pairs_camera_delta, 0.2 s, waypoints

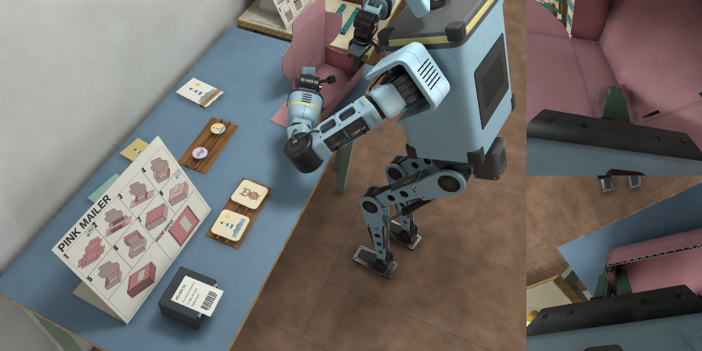R 370 -426 1914, 0 63 77, -58 63 -52, 9. L 168 -360 1844, 8 -26 96, -5 96 26, 0. Base. Camera 2041, 0 -64 -77

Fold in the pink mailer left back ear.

R: position x=+0 y=+5 z=+7 rotation rx=-0.4 ry=+0.4 rz=-0.1 grip=-4 | L: position x=+1 y=+17 z=-15 rotation rx=-0.3 ry=+4.8 rz=+5.5 | base forward=+0 left=+0 turn_left=+0.0
